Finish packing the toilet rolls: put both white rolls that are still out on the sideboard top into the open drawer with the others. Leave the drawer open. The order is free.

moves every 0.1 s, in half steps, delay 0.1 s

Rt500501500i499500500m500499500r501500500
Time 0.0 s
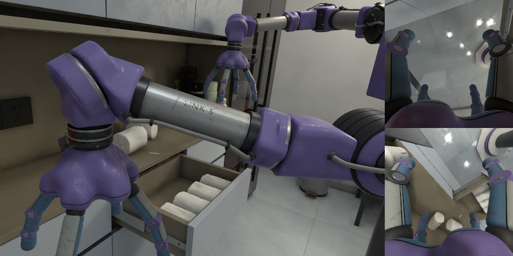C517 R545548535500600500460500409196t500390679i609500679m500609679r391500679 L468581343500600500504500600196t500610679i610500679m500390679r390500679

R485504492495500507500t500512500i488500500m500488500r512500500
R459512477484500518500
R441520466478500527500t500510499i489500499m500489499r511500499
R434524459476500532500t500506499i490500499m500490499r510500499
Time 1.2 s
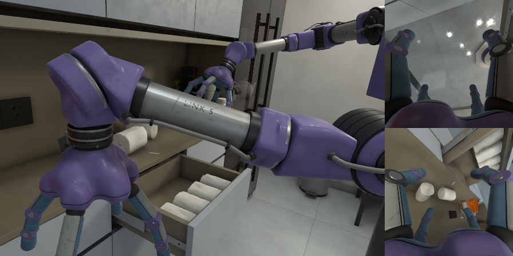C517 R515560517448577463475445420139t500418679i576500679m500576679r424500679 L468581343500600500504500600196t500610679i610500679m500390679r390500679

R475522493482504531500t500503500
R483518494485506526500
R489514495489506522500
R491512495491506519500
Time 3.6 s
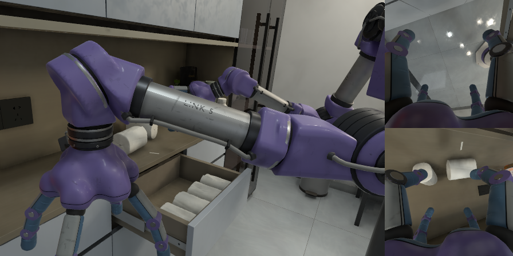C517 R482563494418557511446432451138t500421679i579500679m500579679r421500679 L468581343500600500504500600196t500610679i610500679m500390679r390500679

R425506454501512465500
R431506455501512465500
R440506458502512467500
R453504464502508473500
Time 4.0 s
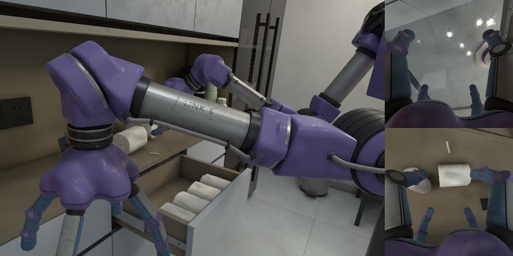C517 R468565485435574517428447455138t500421679i579500679m500579679r421500679 L468581343500600500504500600196t500610679i610500679m500390679r390500679

R468504474503506481500
R482502486503504490500
hold
hold
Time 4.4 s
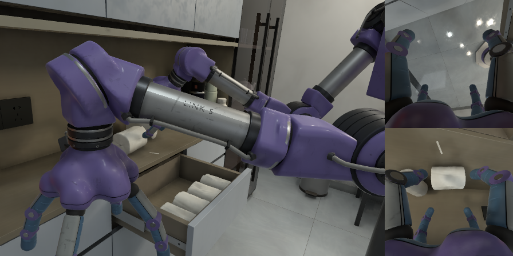C517 R464566481443580520422455456138t500421679i579500679m500579679r421500679 L468581343500600500504500600196t500610679i610500679m500390679r390500679

R498502502t500501500i499500500m500499500r501500500
R490510503495498497500
R483520506491496491500
R469536512484494486500
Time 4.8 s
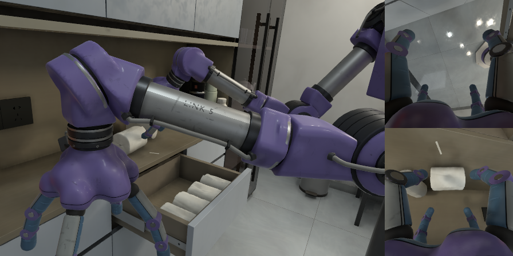C517 R462568481445582517421456457137t500422679i578500679m500578679r422500679 L468581343500600500504500600196t500610679i610500679m500390679r390500679

R462550517477492483500t500505500i495500500m500495500r505500500
R460556520475492483500
R466554519477492483500i495500500m500495500r505500500
R474548514480494485500t500502500i496500500m500496500r504500500
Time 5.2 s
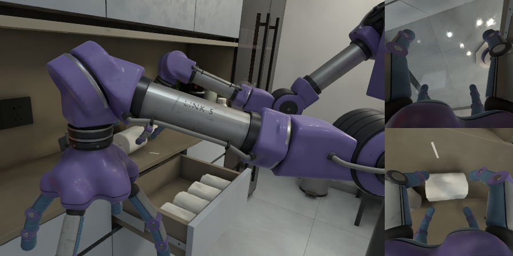C517 R454580484456590501418460459128t500426679i574500679m500574679r426500679 L469581343500600500504500600196t500610679i610500679m500390679r390500679

R479542511482496486500t500506500i492500500m500492500r508500500
R485534508486498490500t500510500i490500500m500490500r510500500
R489524506491498493500t500512500i489500500m500489500r511500500
R496514503t500502500i497500500m500496500r504500500
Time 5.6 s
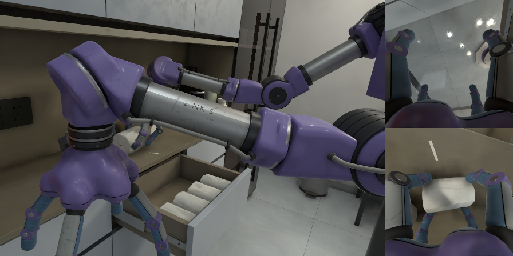C517 R451587486463593491416463461110t500435679i564500679m500564679r435501679 L468581343500600500504500600196t500610679i610500679m500390679r390500679

Rt500505499i492500499m500491499r509499499
Rt500509499i487500498m500486498r514499498
Rt500510499i487500498r514499498
Rt500509499i488500498m500488498r513499498
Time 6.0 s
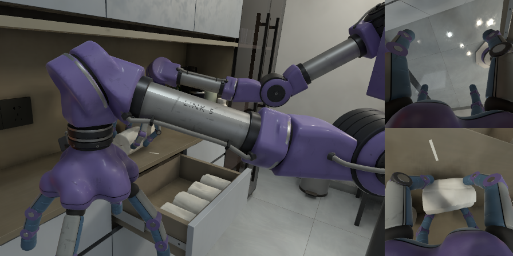C517 R451587486463593490416463461095t500441679i556500678m500556678r443501678 L468581343500600500504500600196t500610679i610500679m500390679r390500679

Rt500509498i489500498m500489498r512499498
Ri489500498m500489498r512499498
Rt500508499i489500498m501490498r511499498
R500502500498500500500t500507499m501490498r511499498
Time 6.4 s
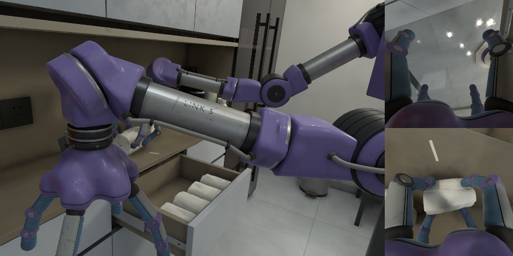C517 R451587486463593490416463461086t500446678i552500678m499551677r448501678 L468581343500600500504500600196t500610679i610500679m500390679r390500679

Rt500507499i490500498
R500498500t500507499i490500498m501491498r511499498
R500494498t500507499i490501498
R503486495t500507499i489501498m502491498
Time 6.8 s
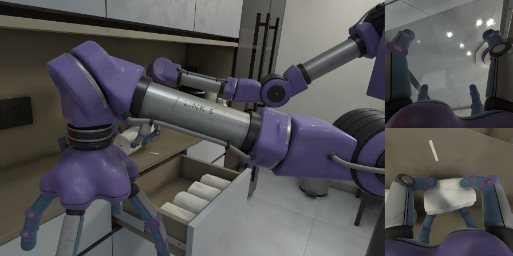C517 R451587486463592490416462461081t500448678i550499678m498548677r450501678 L468581343500600500504500600196t500610679i610500679m500390679r390500679

R507478495t500507499r511499498
R513470490m502491499
R516470488t500508498i489501497m501491498
R513480490i488501497m501491498r511498497
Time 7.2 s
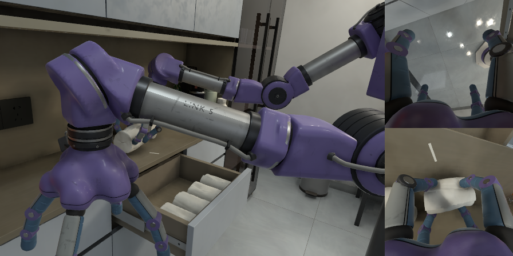C517 R454582484463592490416462461077t500450678i549499678m499546678r452502678 L468581343500600500504500600196t500610679i610500679m500390679r390500679

R506492497t500508498m501491498r511498497
hold
Rr511498497
Rt500507498i489501497
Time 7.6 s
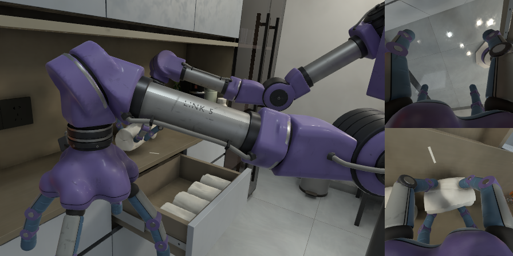C517 R454581484463592490416462461074t500451678i547499678m498545678r452502678 L468581343500600500504500600196t500610679i610500679m500390679r390500679

Rm502492497r511498497
R507498493t500507498m502492498
R522494481
R541492462498502502500
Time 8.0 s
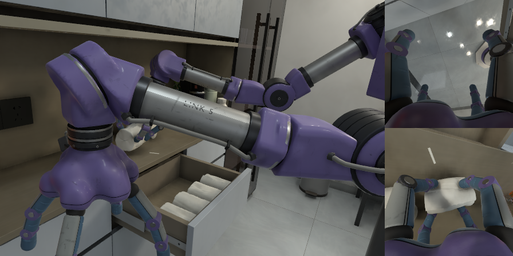C517 R456580482463592490416462461072t500452678i547499678m498543677r453502678 L468581343500600500504500600196t500610679i610500679m500390679r390500679

R561490445497504505500t500507498i488501497r511498497
R576492435497506505500
R583494428495506505500
R583504428495506505500t500507498m502492497
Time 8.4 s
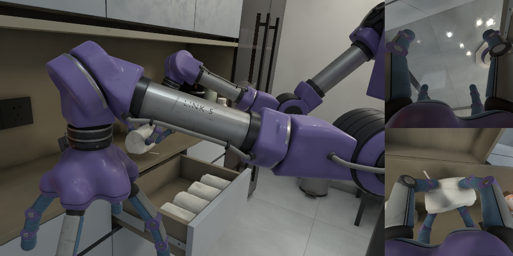C517 R471578469459591489416458466071t500452678i547499678m498543677r454501678 L468581343500600500504500600196t500610679i610500679m500390679r390500679

R583514428495504505500
R577530429495504505500m502493498
R570552434497506505500
R549572447497508505500
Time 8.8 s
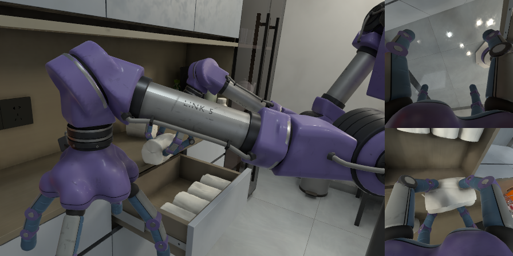C517 R487584455454588488417453470070t500453678i547499678m498542677r454501678 L468581343500600500504500600196t500610679i610500679m500390679r390500679

R522586467499506504500t500506499i489501497
R495590480500504502500m502494499r509499498
R477584483i490501497m502495499
R470572484t500505499i491501498r508499498
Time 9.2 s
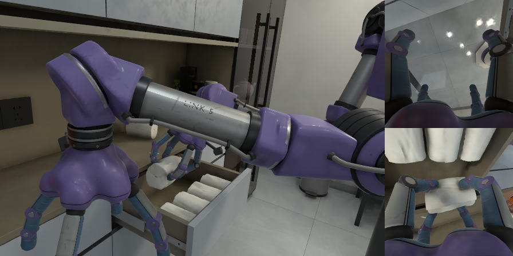C517 R488602450453588489417452473071t500453678i547499679m498543678r454501678 L468581343500600500504500600196t500610679i610500679m500390679r390500679

R468566486t500504499i493501498m502497499r506499498
R472556490t500503500i494501499m502498500r505499499
R479544493t500502499i495501498m502499500r504499499
R485534496i495501499m502499500r504499500
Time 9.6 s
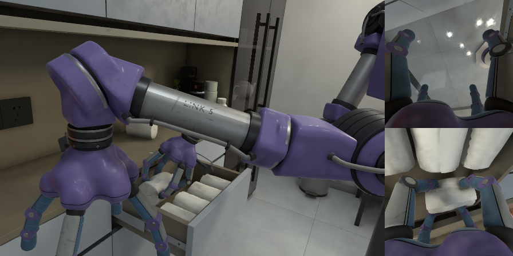C517 R482614447453588489417452473074t500451679i549499679m498545678r452501679 L468581343500600500504500600196t500610679i610500679m500390679r390500679

R490530497t500502499m502499500r504499499
R492522499t500503499m502498499
R496510499t500506499i490501497m502495498r509498497
Ri489501497m502493498r510498497
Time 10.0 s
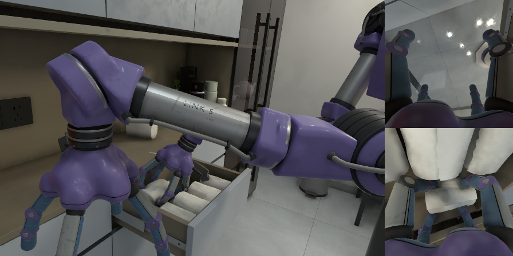C517 R480619447453588490417452473075t500451679i550499680m498546678r451502679 L468581343500600500504500600196t500610679i610500679m500390679r390500679

Rt500507498i488501496m502493498r510498497
Rt500505499i490501498m502494499
Rt500503499i492501498m502497499r506498498
Rt500502500i494501499m503499500r505498499
R500498500500502502500t500493500i503501499m502508501r495499500
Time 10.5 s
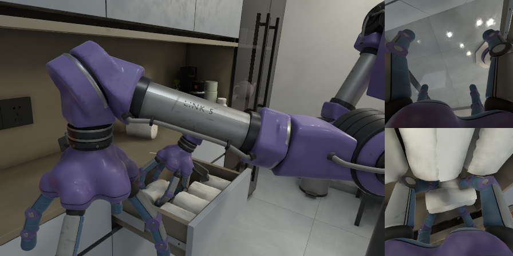C517 R480619447453587489417452473073t500452679i549499679m498544678r452501679 L468581343500600500504500600196t500610679i610500679m500390679r390500679

Rt500479501i519501501m502524502r480499501
R500496500t500473499i527501499m502531500r472498499
R500496502t500476499i525501499m502527500r474498499
R502496502t500483498i518500498m501515499
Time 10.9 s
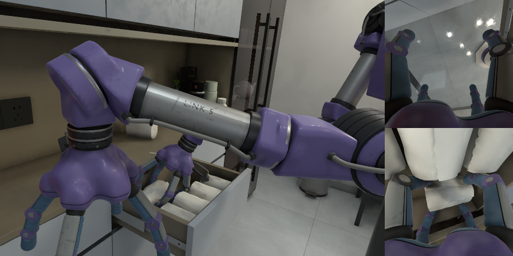C517 R480618446452587490417451474122t500428679i569500680m499569680r434499680 L468581343500600500504500600196t500610679i610500679m500390679r390500679

R501494504t500490499i512500499r484502499
R501492504t500494499i508500498r486503498
R503488504t500498500i505499499r487504498
R505484503r488505498
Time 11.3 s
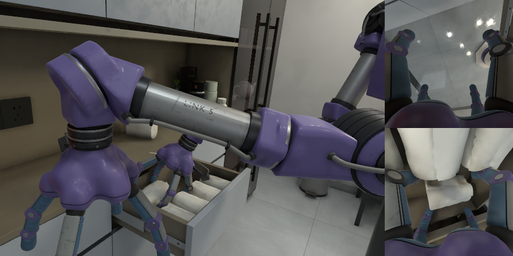C517 R481617446452587490417451475144t500415678i582501678m500579679r423497679 L468581343500600500504500600196t500610679i610500679m500390679r390500679

R505478505t500510501i494499501m500493500r504504500
R509472509t500516501i487499501m500488500r511503500
R512470511i487499500m500488500r512502500
R509480507i489500500m500495500r505502500
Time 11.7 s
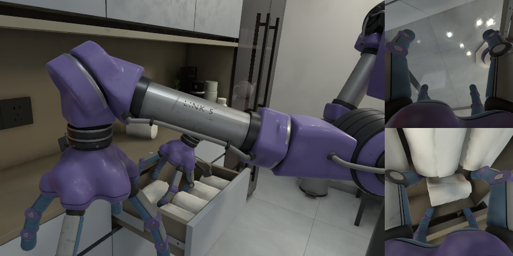C517 R483612448451587490417451475124t500428679i574500679m500571679r429499679 L468581343500600500504500600196t500610679i610500679m500390679r390500679

Rt500503500i495500500m500497500r504501500
R500500500t500500499i499500500m500498500r502501500
Rt500501500i499500500m500497500r502501500
Rm500497500r502500500
R504490501t500499500i501500500m500499500r501500500
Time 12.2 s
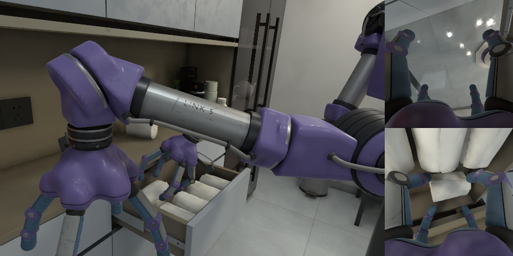C517 R483611448452587490417451474114t500432679i568500679m500566679r434500679 L468581343500600500504500600196t500610679i610500679m500390679r390500679

R513472506500498500500t500495500i505500500m500506500r494500500
R520446511t500491500i510500500m500512500r488500500
R523424519502496502500t500491500i510500500m500513500r487500500
R516410528505494503500
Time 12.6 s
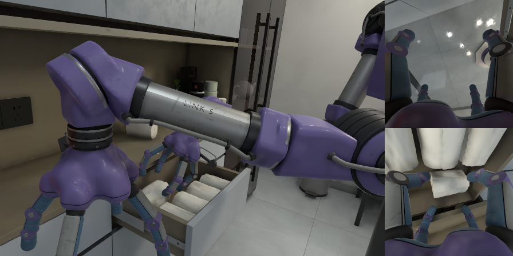C517 R486603450451587490417451473128t500425679i574500679m500573679r427500679 L468581343500600500504500600196t500610679i610500679m500390679r390500679

R506404544507492505500
R494410559509492507500
R486420573511494507500
R481432583513496506500
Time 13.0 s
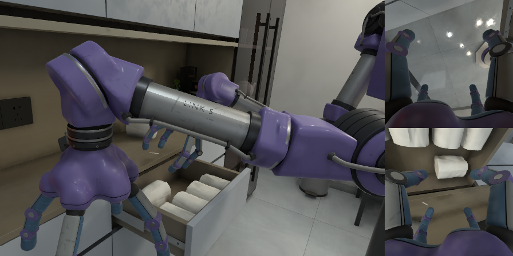C517 R487584460448585492421448466137t500422679i578500679m500579679r421500679 L468581343500600500504500600196t500610679i610500679m500390679r390500679

R478440590515496508500
R477450596517496510500
R475458598517496510500
R476466600517496508500
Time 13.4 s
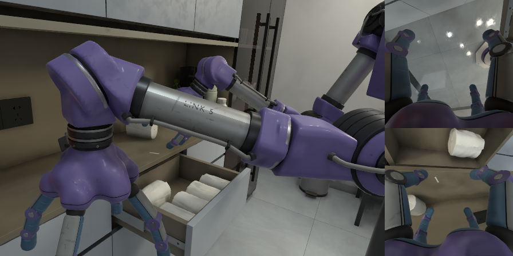C517 R482572479443582500426448458138t500422679i578500679m500579679r421500679 L468581343500600500504500600196t500610679i610500679m500390679r390500679

R474472601519498509500
R474478603519498509500
R474484605519498509500
R474486603519498509500
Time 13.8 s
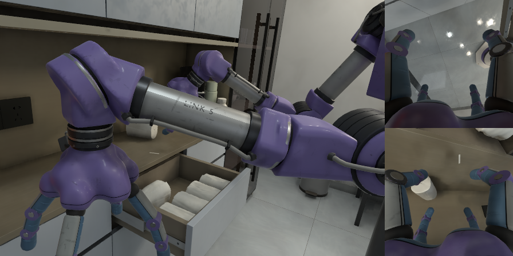C517 R476567500438578509430450449138t500422679i578500679m500579679r421500679 L468581343500600500504500600196t500610679i610500679m500390679r390500679

R477492596517498510500
R482498577515498508500
R488502556511498505500
R492502529506500503500
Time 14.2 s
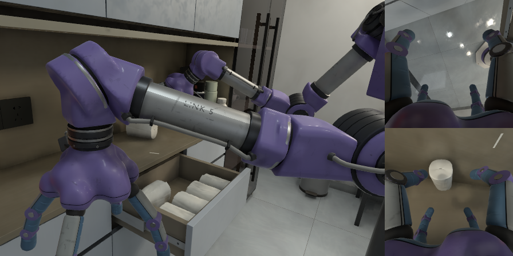C517 R471565519434573516434452442138t500422679i578500679m500579679r421500679 L468581343500600500504500600196t500610679i610500679m500390679r390500679

hold
hold
hold
R500500500
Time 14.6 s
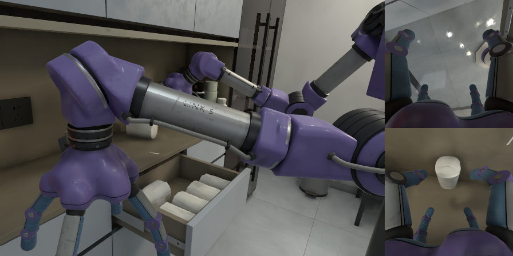C517 R470565521433572517434453442138t500422679i578500679m500579679r421500679 L468581343500600500504500600196t500610679i610500679m500390679r390500679

R500502500
R494510503499500494500
R486520504500500486500
R475530506501502478500
R468540504502502469500
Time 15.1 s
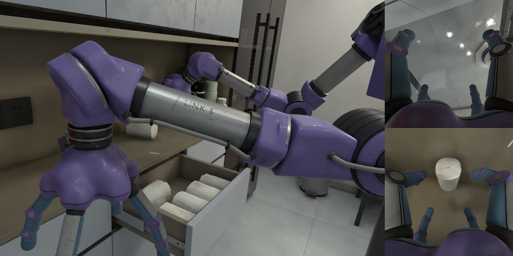C517 R468568522438576517431457442138t500422679i578500679m500579679r421500679 L468581343500600500504500600196t500610679i610500679m500390679r390500679

R462546505503502465500
R459548508503504465500t500505500i495500500m500495500r505500500
R461544509504504467500
R465540509504504469500t500505500i495500500m500495500r505500500
